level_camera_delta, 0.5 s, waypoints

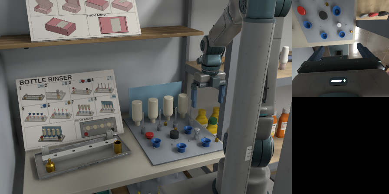R 239 426 985, 0 100 0, 94 0 35, 110. Base. Camera 633, 0 38 93, 100 0 0

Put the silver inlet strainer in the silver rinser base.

R500548500 B500500500
